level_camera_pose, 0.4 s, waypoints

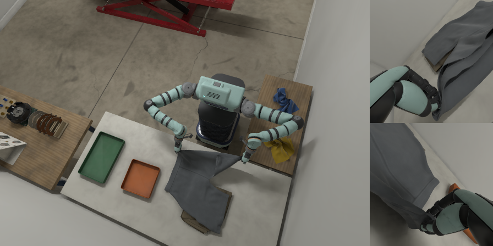R -189 1479 356, 0 100 -2, -38 -2 -93, 0, tips 13 32 105, 18 43 105, 3 41 105. L 247 1417 266, -1 100 -1, 37 1 93, 0, tips 15 -29 105, 18 -42 106, 3 -38 105. Base. Camera 1580, -9 93 36, 99 10 0
R453870339500600498462498407000t500500500i500500500m500500500 L562854316499600499537501593000t500500500i500500500m500500500 B500500500

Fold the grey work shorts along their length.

R453865336498600496462495407000t505537478i498478487m501489494 L560847311499600496538504593000t502465481i497523487m502512492
